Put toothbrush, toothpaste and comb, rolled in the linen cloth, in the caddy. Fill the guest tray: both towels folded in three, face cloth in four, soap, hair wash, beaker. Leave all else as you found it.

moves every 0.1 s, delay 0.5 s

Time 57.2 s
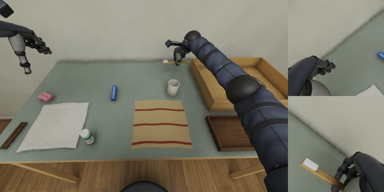C548 R549609421500600500496500600003t518534606i519559608m506544564r490542557l478541553e577566321 L411557346499600500502500400096t515512623i521394624m504394625r487393622l472396602e375565279 E500549

hold
hold
hold
R498498493
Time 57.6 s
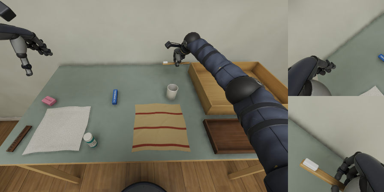C548 R549611421500600500496500600003t518534606i519559608m506544564r490542557l478541553e577567322 L411558346499600500502500400096t515512623i521394624m504394625r487393622l472396602e374566278 E500549

R495499486
R493500477
R490501470
R487501463
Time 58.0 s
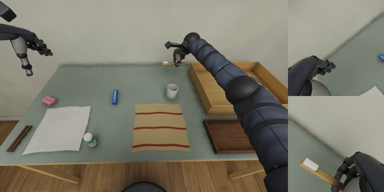C548 R549611421500600500496500600003t518534606i519559608m506544564r490542557l478541553e577567321 L411558346499600500502500400096t515512623i521394624m504394625r487393622l472396602e374566278 E500549

R484502457
R483503454t501503499i500496497
R484504454
R484506455e516507488
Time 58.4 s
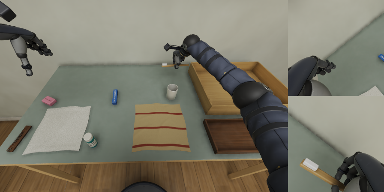C548 R546610412500600500496500600003t518534606i519559608m506544564r490542557l478541553e586571317 L411558346499600500502500400096t515512623i521394624m504394625r487393622l472396602e374566278 E500549

R483507456499500500500
R484508456
R485508455
R486508456499501500500
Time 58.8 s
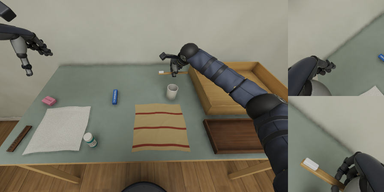C548 R539612393500600501496499600003t518533606i518559607m506544564r490542557l478541553e596577311 L411558346499600500502500400096t515512623i521394624m504394625r487393622l472396602e374566278 E500549

R487509457
R487509457e504507493
R487510457
R487514454
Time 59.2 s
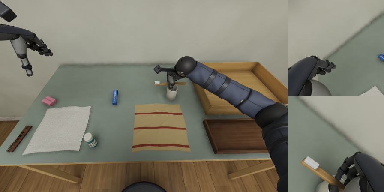C548 R533615374500600501496499600003t518533606i518559607m506544564r490542557l478541553e602581306 L411558346499600500502500400096t515512623i521394624m504394625r487393622l472396602e374566278 E500549

R487518451
R488522452
R488524456e496517491
R490525465
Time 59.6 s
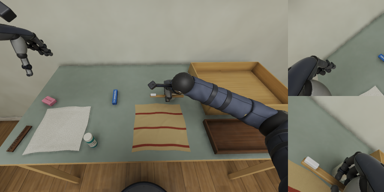C548 R528619355500600501497499600003t518533606i518559607m506544564r490542557l478541553e604585302 L411558346499600500502500400096t515512623i521394624m504394625r487393622l472396602e374566278 E500549

R493524475
R496523484
R498521491
R499517496
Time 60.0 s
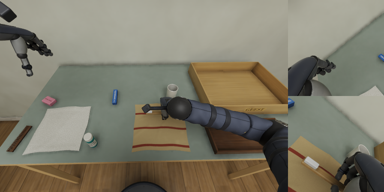C548 R523628334500600500497499600003t518533606i518559607m506544564r490542557l478541553e603593298 L411558346499600500502500400096t515512623i521394624m504394625r487393622l472396602e374566278 E500549

R499513498
R500511498
R500507499
R500503500
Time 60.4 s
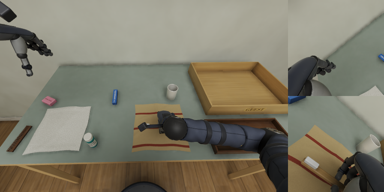C548 R521638326500600500497500600003t518533606i518559607m506544564r490542557l478541553e602598294 L411558346499600500502500400096t515512623i521394624m504394625r487393622l472396602e374566278 E500549

R500501500
hold
hold
R500502500
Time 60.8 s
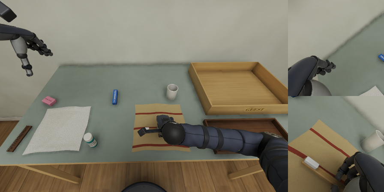C548 R521643326500600500497500600003t518533606i518559607m506544564r490542557l478541553e602600292 L411558346499600500502500400096t515512623i521394624m504394625r487393622l472396602e374566278 E500549

R500504499
R500506499
R500507500
R501506500
R501505499e501499501
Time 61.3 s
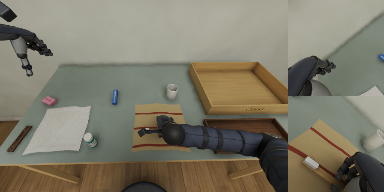C548 R521643326500600500497500600003t518533606i518559607m506544564r490542557l478541553e602600292 L411558346499600500502500400096t515512623i521394624m504394625r487393622l472396602e374566278 E500549

hold
hold
hold
R500500500t500502499i501497498
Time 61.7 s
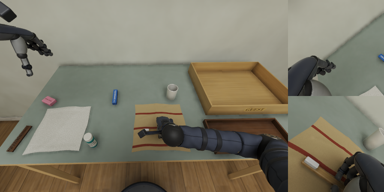C548 R521646325500600500497500600003t518533606i518559607m506544564r490542557l478541553e602601291 L411558346499600500502500400096t515512623i521394624m504394625r487393622l472396602e374566278 E500549

Rt500501500i500499500
Rt500499500i500501500
Rt500497500i500502500
Rt500496500i500503500
Rt500495501i499504500
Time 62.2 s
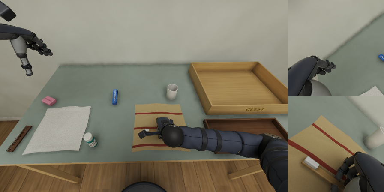C548 R521646325500600500497500600003t518533606i518559607m506544564r490542557l478541553e602601291 L411558346499600500502500400096t515512623i521394624m504394625r487393622l472396602e374566278 E500549

Rt499497500i499505500m500499505r500499504l500500502
Ri499504500m500500506l500500503
Rm500500506l500500503
Rm500500505r500500502l500500503
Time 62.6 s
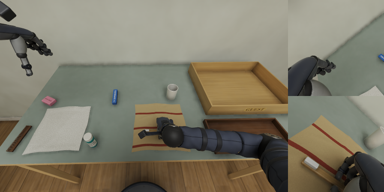C548 R521647325500600500497500600007t518531606i518561607m506544564r490542557l478541553e602601291 L411558346499600500502500400096t515512623i521394624m504394625r487393622l472396602e374566278 E500549

Rm500500504r500500502
Rm500500503r500500502
Rr500500502l501500501
Rr500500502
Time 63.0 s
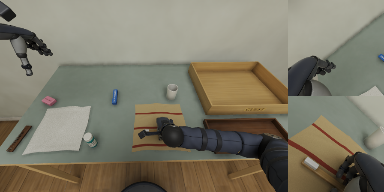C548 R521647325500600500497500600012t518528606i517566608m506544569r490541561l478541555e602601291 L411558346499600500502500400096t515512623i521394624m504394625r487393622l472396602e374566278 E500549

Rr500500502
R500499500l500499501
R500495500r500499501
R500491500r500499501
R500487500l501499501
R501484500
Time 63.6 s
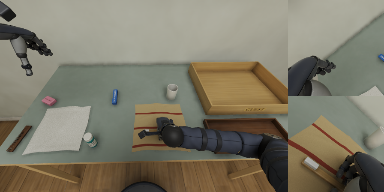C548 R521647325500600500497500600013t517528606i517566608m506544574r490541565l478541558e602601291 L411558346499600500502500400096t515512623i521394624m504394625r487393622l472396602e374566278 E500549

R501482500
R502483500
R501489500
hold
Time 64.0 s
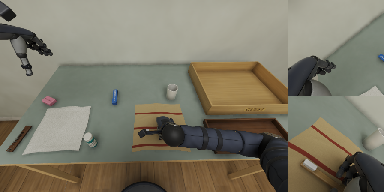C548 R521643325500600500497500600013t517528606i517566608m506544574r490540566l478539559e602600292 L411558346499600500502500400096t515512623i521394624m504394625r487393622l472396602e374566278 E500549

hold
hold
R505493500500499500500 L506510505500507500500t500497501i500501500m500501500r500502500l500501501e496498493
R511485500500498500500 L511520511500514500500t500491503i500505502m500503501r500505500l500503502e496501492
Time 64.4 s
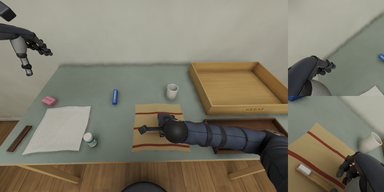C548 R521636325500600500497500600013t517528606i517566608m506544574r490540566l479539560e603598294 L411558346499600500502500400096t515512623i521394624m504394625r487393622l472396602e374566279 E500549

R514483500 L513524514500517500500t500496501i500502501m500502500r500504500e500506497
R515484499500498500500 L513525515500517500500t500486503i500508502m500506500r500504500l500503502e504512502
R516485500 L513524515500517500500t500500499i500503500m500502499e505514503
R517487500500498500500 L514524515500516499500t500499500m500504500r500504500l500503502
R518487499 L514524515501516499500t500503498i500496498m500503500
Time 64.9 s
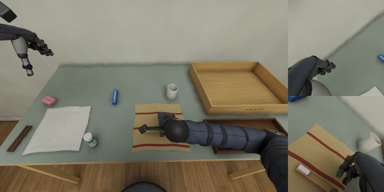C548 R523634325500600500496500600013t517528606i517566608m506544574r490540566l479539560e605596293 L413561348499600500495500400096t515511624i521395625m504394625r487394622l472396603e374566277 E500549

R519488498500498500500 L514524514501517500500t500499499i500496498m500505500r500504500l501503502
R520490499 L515524513500517500500i500496498m500504500r500503500
R520493499500498500500t500499500i500501500 L516524513500516500500t500497500i500500498m500505500r500504500l500502501
R522494500500498500500e521480483 L516524514500516500500t500493501i500495499m500502500r500502500l500501500
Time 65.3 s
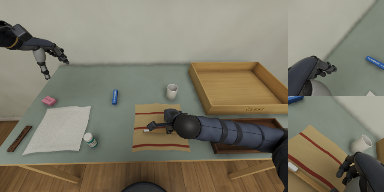C548 R529628325500600500493500600013t517528606i517566608m506544574r490540566l479539560e612590291 L418572354499600500470499405085t515502625i521405627m504399625r488399622l472400605e376571278 E500549

R525495499500498500500t500497500i500503500 L517523513500517500500t500482501i500502500m500504500r500502500l500501501
R530495499500498500500 L518521513501517500500t500498500i500500499r500503500l500503501
R535496499500498500500t499497500i499503500 L519519513501516500500t500501499i500508499m500504500r500505500l500502501
R539496498500498500500 L520518513500516500500t500501499i500501499m500501500r500502500l500501501
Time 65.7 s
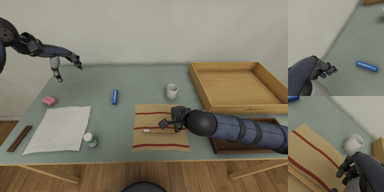C548 R538623325500600501491499600013t517528606i517566608m506544574r490540566l479539560e621584285 L425582360500600500447500415082t515502624i521405627m504404625r488404622l473404606e380577282 E500549

R542496498500498500500t499497500i499503500 L521519513500516500500t500488500i500500501m500503500r500501500l500501501
R543496498500498500500i500502500 L522520513500517500500t500499500i500501500m500503500r500503500l500502501
R542496498500498500500t500497500i500503500 L521519513500517500500t500501500i500507499m500505500r500505500l500504501
R540497499500498500500 L520519513501516500500
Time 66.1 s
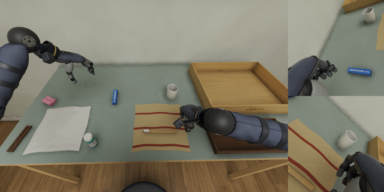C548 R549621325500600501488499599017t517525606i517569608m506544574r490540566l479539560e632574274 L432592366500600500428500431070t515492625i521406626m504408625r488407621l472407608e386581289 E500549

R538498500500498500500t500497500i500503500 L519521512501516500500t500494500i500497500m500502500r500502500l500502500
R533498500500498500500 L518524511500516500500t501481498i500502501m500505499r500502500l500501500
R527498500500498500500t499497500i499503499 L516526510500516500500t500498500i500504500m500504500r500504500l500503500
R518499501500498500500 L514529509500516500500i500508499
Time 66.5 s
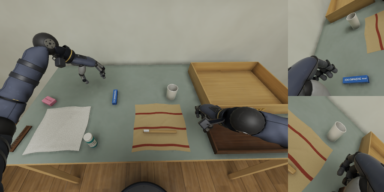C548 R567619325500600501484499599022t516522606i517572608m506544574r490540566l479539560e640558255 L441601372500600500413500451064t515489625i521409626m504412625r488411621l472409609e395583297 E500549

R510499501t500499500i500501500 L511531508500514500500
R504500500500499500500 L508532507501508500500l500501500
L506531505501503500500
L504525502
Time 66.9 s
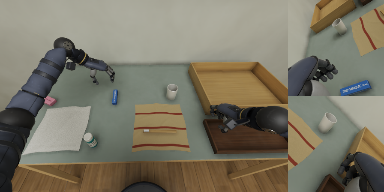C548 R583618325500600501481499598026t516518606i517575608m506544574r490540566l479539560e641547244 L449611377500600500403500474051t516480624i521412626m504417625r488415621l473412609e405584304 E500549

L502516501
L501508501
hold
hold
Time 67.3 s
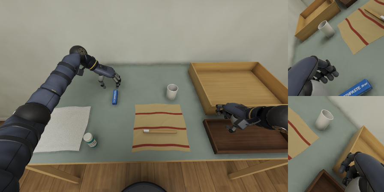C548 R587618325500600501479499598028t516517606i516577608m506544574r490540566l479539560e641546242 L453624381500600500400500490055t515488625i521418625m504418625r488418622l473416609e413586307 E500549

hold
L500503499t500499500i500501500m500501500r500501500
L500507499t500500499i501500500m499500500r500503500l500502500
L501511499500499500500t500494500i500503500m500502500
